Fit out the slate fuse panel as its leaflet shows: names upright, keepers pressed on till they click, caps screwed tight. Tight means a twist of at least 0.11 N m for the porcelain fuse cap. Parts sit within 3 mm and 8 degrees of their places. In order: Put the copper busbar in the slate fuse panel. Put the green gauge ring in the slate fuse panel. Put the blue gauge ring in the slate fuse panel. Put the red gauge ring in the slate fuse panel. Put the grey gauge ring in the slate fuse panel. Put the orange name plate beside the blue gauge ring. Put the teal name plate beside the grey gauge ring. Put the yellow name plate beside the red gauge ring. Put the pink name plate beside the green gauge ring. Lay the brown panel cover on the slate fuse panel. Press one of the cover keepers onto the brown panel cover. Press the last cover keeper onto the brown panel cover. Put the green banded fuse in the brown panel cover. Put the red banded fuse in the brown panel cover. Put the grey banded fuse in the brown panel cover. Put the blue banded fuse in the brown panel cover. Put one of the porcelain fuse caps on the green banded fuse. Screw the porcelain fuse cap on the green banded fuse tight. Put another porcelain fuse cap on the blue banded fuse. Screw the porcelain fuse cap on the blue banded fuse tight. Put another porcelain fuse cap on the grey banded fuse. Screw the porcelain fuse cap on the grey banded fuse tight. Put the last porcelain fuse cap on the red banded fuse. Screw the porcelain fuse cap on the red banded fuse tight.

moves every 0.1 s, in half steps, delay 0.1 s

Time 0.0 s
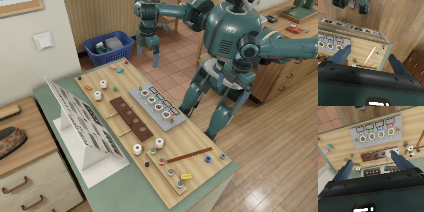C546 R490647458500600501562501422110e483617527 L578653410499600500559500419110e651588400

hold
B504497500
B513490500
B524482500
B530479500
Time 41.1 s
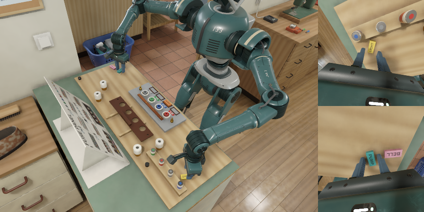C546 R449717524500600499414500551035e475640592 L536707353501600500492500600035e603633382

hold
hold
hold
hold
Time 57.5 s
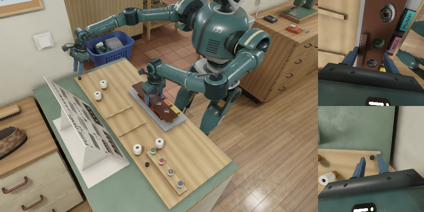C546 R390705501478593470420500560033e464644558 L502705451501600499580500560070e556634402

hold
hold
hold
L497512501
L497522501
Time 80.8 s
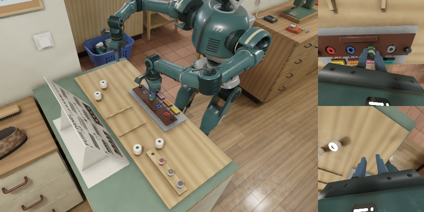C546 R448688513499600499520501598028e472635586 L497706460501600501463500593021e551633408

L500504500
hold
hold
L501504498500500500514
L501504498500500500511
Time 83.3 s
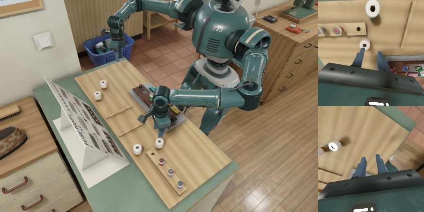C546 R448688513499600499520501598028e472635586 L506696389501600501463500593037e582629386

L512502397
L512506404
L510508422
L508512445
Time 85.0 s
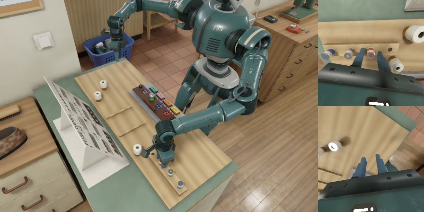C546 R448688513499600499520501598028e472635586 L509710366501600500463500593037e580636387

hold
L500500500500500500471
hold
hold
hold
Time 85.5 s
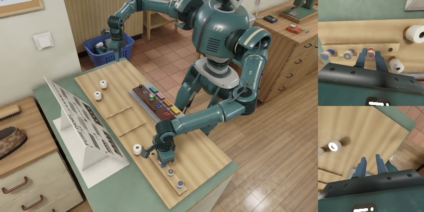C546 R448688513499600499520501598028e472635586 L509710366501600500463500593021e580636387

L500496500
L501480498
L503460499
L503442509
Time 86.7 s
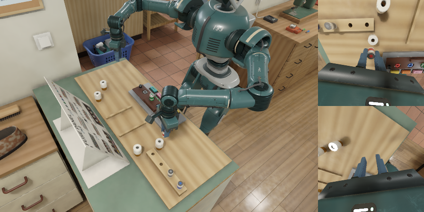C546 R448688513499600499520501598028e472635586 L513693396501600500463501593021e587626384

L513502608
L511502609
L507506607
L506514594
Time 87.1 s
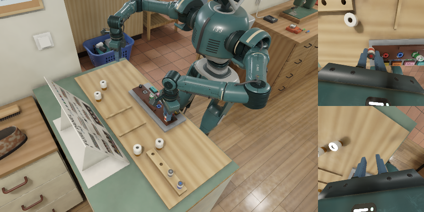C546 R448688513499600499520501598028e472636586 L515693419501600500463500593021e582626386

L506524577
L505528549
L503526528
L500518510
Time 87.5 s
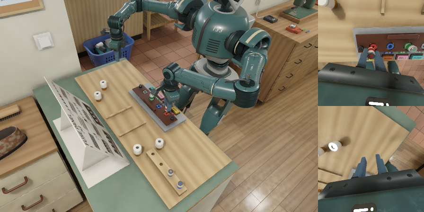C546 R448688513499600499520501598028e472636586 L516698433501600500463500593021e577628388

L499512504
L500506500
hold
hold
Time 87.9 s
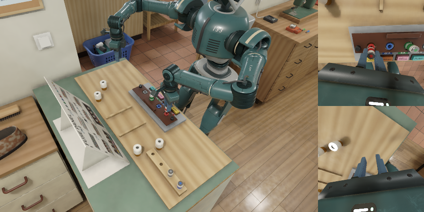C546 R448688513499600499520501598028e472636586 L517700434501600500463500593021e577629388

hold
L499510502
L496522502
L496530502
L498526503
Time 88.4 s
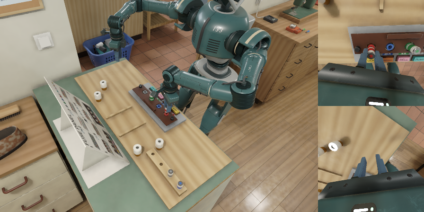C546 R448688513499600499520501598028e472636586 L516703434501600500463500593021e576631389

L501518503
L500510500
hold
hold
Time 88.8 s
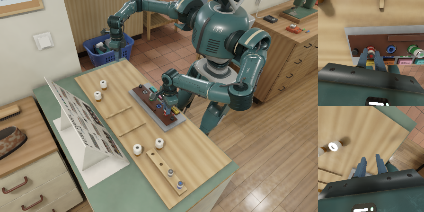C546 R448688513499600499520501598028e472636586 L516706434501600500463500593021e575633389

hold
hold
L500502500500500500514
L500502500500500500511
hold
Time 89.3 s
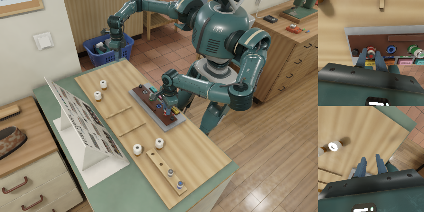C546 R448688513499600499520501598028e472636586 L516706434501600500463500593034e575633389

hold
L500490500
L500474500
L500460493
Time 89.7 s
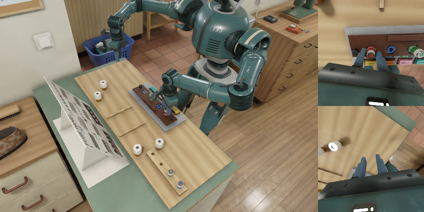C546 R448688513499600499520501598028e472636586 L516704434501600500463500593032e576632389

L502458482
L501466460
L500476430
L501486406500500500505e542488485
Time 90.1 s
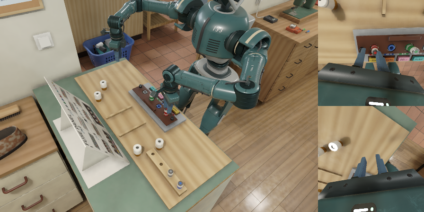C546 R448688513499600499520501598028e472636586 L516697426501600500463500593032e581628387

L503494396e547490484
L504496391
L504500391
L504500391
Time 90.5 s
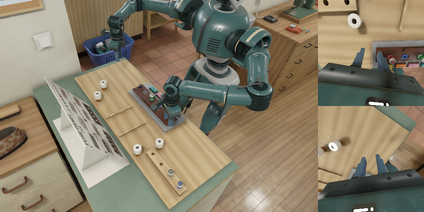C546 R448688513499600499520501598028e472635586 L517696404501600501463500593037e589627384

L504498391
L505498392
L505498392
L504498391
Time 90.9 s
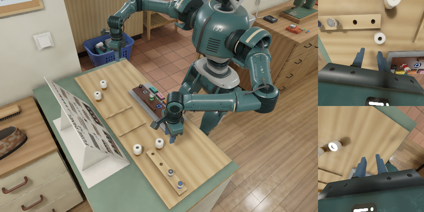C546 R448688513499600499520501598028e472635586 L518696381501600501463500593037e593628383

L501498392
L499500395
L499504405
L500510425
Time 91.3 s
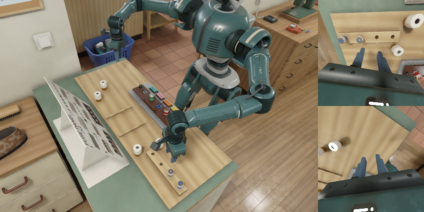C546 R448688513499600499520501598028e472635586 L518696360501600501463499593037e589630384

L500514450
L501512474
L500506490
hold
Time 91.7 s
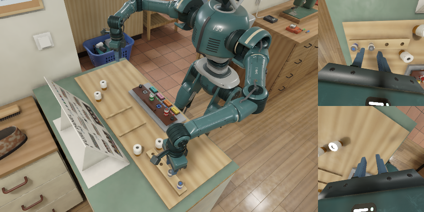C546 R448688513499600499520501598028e472635586 L518698353501600501463500593037e586632385

hold
hold
L501516503
L501534503
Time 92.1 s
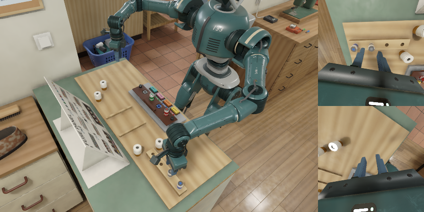C546 R448688513499600499520501598028e472635586 L518699353501600500463500593037e586632385

L501548503
L500548500
L500538500
L500526500
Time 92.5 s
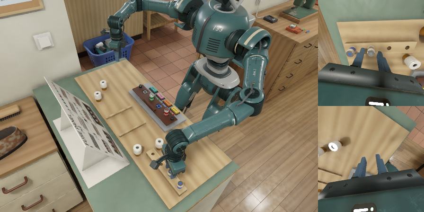C546 R448688513499600499520501598028e472635586 L518708353501600500463500593037e584636386

L500512500
hold
L500500500
hold
L500500500500500500471
hold
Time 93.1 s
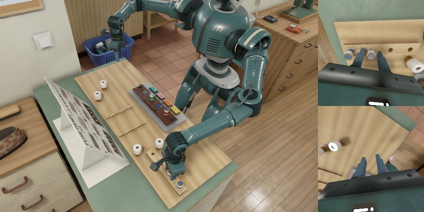C546 R448688513499600499520501598028e472635586 L518710353501600500463500593036e584637386

hold
hold
L500498500
L500482500
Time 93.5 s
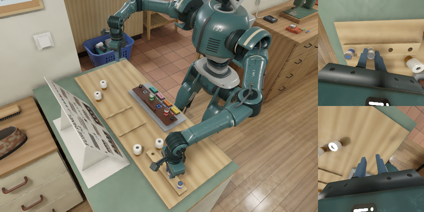C546 R448688513499600499520501598028e472635586 L518710353501600500463500593021e584637386

L501462503
L499434509
L498418518
Re500502500 L488424543e511456495
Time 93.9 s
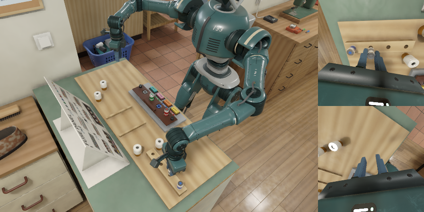C546 R448688513499600499520501598028e472635586 L518700355501600500463500593021e587631385

L480446571
L475472594
L473490603
L471498606
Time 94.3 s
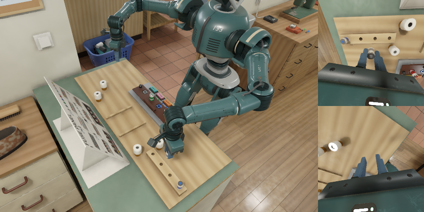C546 R448688513499600499520501598028e472635586 L514690370501600500463501593021e588626384

L470496608
L471498611
L472500609
L473504607
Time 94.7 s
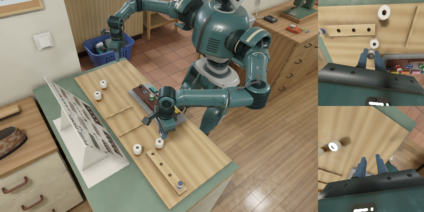C546 R448688513499600499520501598028e472635586 L508690392501600500463501593021e583626386

L473502607
L472500609e448494523
L473498607e449490526
L474500606
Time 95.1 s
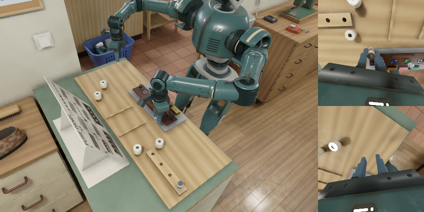C546 R448688513499600499520501598028e472635586 L502690415501600500463500593021e573625390

L474502606
L472502609
L472502609
L473498607
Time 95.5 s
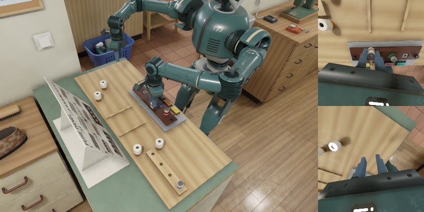C546 R448688513499600499520501598028e472635586 L497690437501600500463500593021e560625399

L472496605
L471498603
L470504605
L474522591
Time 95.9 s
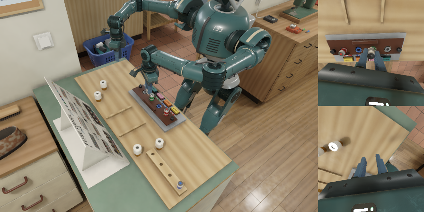C546 R448688513499600499520501598028e472635586 L491690459501600500463500593021e547625412

L482538572
L490542544
L495536521
L498524503
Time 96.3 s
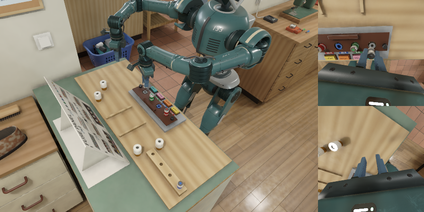C546 R448688513499600499520501598028e472635586 L487697472501600500463500593021e542630420

L500514500
hold
hold
hold
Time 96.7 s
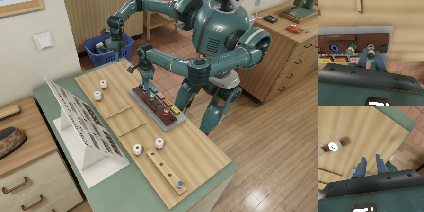C546 R448688513499600499520501598028e472635586 L487700473501600500463500593021e542631420

L498512499
L498522499
L500528500
L502524501
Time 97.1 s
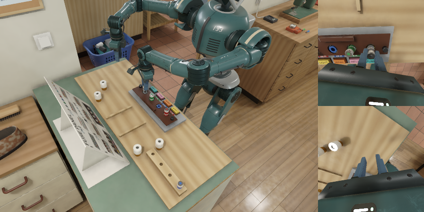C546 R448688513499600499520501598028e472635586 L487703473501600500463500593021e542633420

L500518500
L498510499
hold
hold
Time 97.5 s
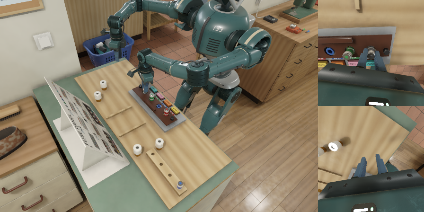C546 R448688513499600499520501598028e472635586 L487706473501600500463500593021e542634420

L500502500500500500515
L500502500500500500511
hold
hold
R498500496500498500523 L500496500
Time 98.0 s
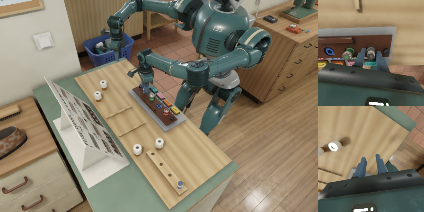C546 R448688513499600499520501598028e472636586 L487706473501600500463500593032e542634420

R490504479500486500500 L502480501
R484506460500468500500 L501462498
R481508450502442501500 L505458482
R479508449502420501500 L511464462
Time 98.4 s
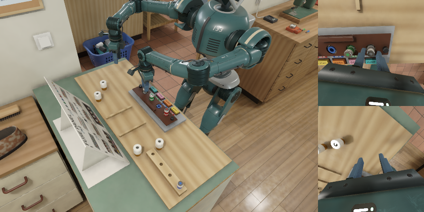C546 R446689508499600499504501600051e469637579 L487701472500600500463500593032e542631419

R478508451500410500500 L521476430
R479506452500406500500 L529486404501500498505
R479506452500406500500 L534494390e561488428
R481506453499406502500 L534498390e565490433
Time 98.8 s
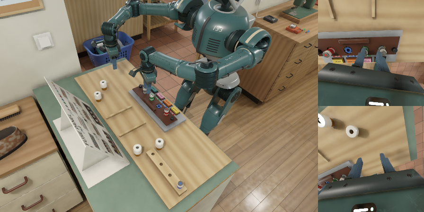C546 R443690498500600499443500582051e465638568 L492697456501600501463500593037e552628406

R481508453497406501500 L533500392e564490442
R481508453500406500500e492498451 L533502392
R479506449500406500500e494496448 L534500390
R479504449499408502500e496496446 L535500391
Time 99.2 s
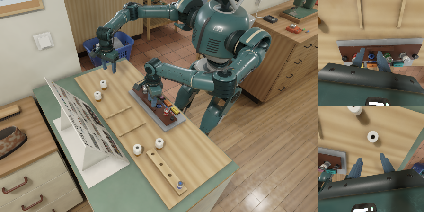C546 R439692489501600499404501528051e464637558 L499697434501600501463500593037e566626394

R481508450500408500500e498498446 L535500391
R481508450500406500500 L534500390
R482506449500406500500 L532498389
R481508450499406502500 L532498389
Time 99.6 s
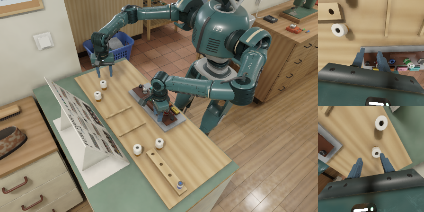C546 R435693479502600500407501463051e464637545 L506696411501600501463500593037e579627387

R479508452499406502500 L531496390
R479510452500408500500 L534496390
R478510447500410500500 L534498390
R478514444500420500500 L533498392
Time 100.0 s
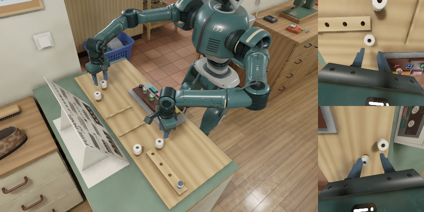C546 R430695469502600501450501414051e466637532 L513696388501600501463500593037e589627384

R481516453499446502500 L534496390
R486516467499476502500 L537496389
R492510483 L534500390
R497504493 L531502390
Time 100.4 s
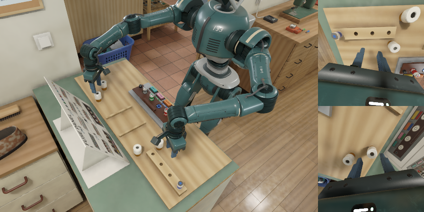C546 R426698461501600501480501402051e470638520 L520695365501600501463499593037e592629383

L528504398
L525506410
L518512437
L513514460497500501500
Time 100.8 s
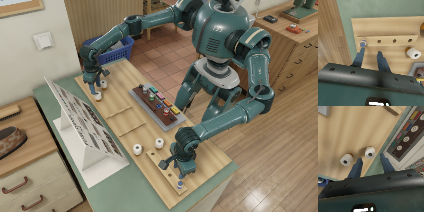C546 R426698461501600501480501402051e470638520 L526696345501600501463499593037e588631384

L505510482
hold
L498500499
hold
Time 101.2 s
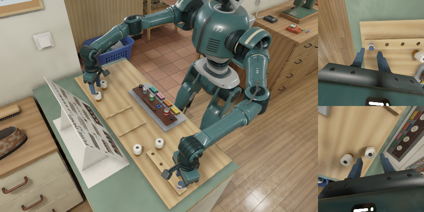C546 R426698461501600500480501402051e470638520 L527698341501600500463500593037e587632384

hold
L499516502
L499532504
L501546503
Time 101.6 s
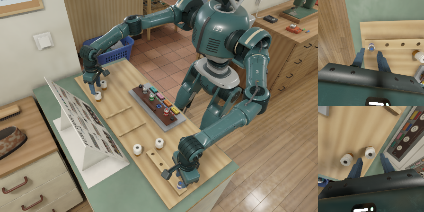C546 R426698461501600500480501402051e470638520 L527700341501600500463500593037e587633385

L502546501
L500538500
L499526502
L499512502
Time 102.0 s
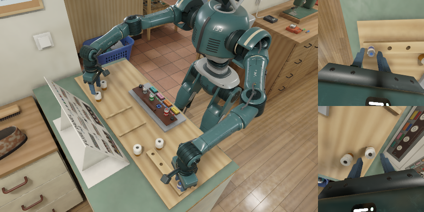C546 R426698461501600501480501402051e470638520 L527708341501600500463500593037e586637385

L500504500
hold
hold
L500500500500500500471
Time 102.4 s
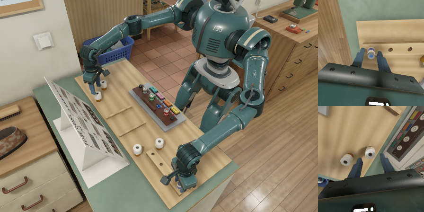C546 R426698461501600500480501402051e470638520 L527709341501600500463500593037e586637385

hold
hold
hold
hold
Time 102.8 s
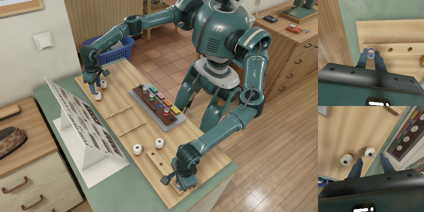C546 R426698461501600500480501402051e470638520 L527709341501600500463500593021e586637385

hold
L500498500
L500482500
L499462502
L498440511
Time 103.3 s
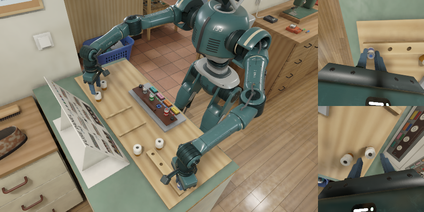C546 R426698461501600501480501402051e470638520 L527706341501600500463500593021e587636385

L496428527
Re500500500 L491432556e534456489
L484446584
L480466600
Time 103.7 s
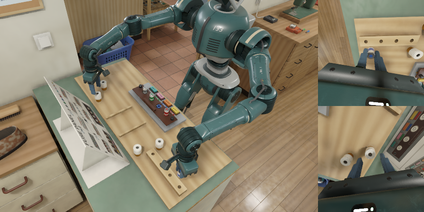C546 R426698461501600500480501402051e470638520 L525693352501600499463501593021e594627383

L481484606
L480496607
L479502609
L477502608
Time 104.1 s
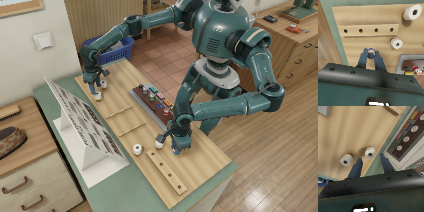C546 R426698461501600501480501402051e470638520 L521691374501600499463501593021e596626382

L477500608
L478500606e474488506
L478502606e466490508
L478502606
